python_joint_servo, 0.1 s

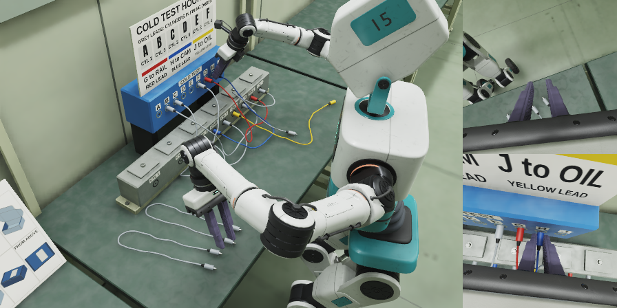R joints 89 50 -69 87 66 -93 49, 612 -354 223, 43 -14 -89, -31 -95 1, 14. L joints 129 53 -125 101 -64 105 11, 370 347 201, -32 19 -93, 50 87 0, 27. Torso joints 304. Base. Camera 185 977 1103, 20 -71 -68, -96 -28 1
right.servo_j([1.550, 0.878, -1.205, 1.519, 1.157, -1.628, 0.863])
right.gripper.move(0.014)
left.servo_j([2.252, 0.919, -2.182, 1.766, -1.124, 1.838, 0.187])
left.gripper.move(0.027)
torso.move(0.304)
base.move(0.000, 0.000, 0.000)

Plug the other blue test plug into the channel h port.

right.servo_j([1.549, 0.869, -1.206, 1.497, 1.143, -1.609, 0.853])
right.gripper.move(0.000)
left.servo_j([2.250, 0.916, -2.183, 1.762, -1.123, 1.837, 0.186])
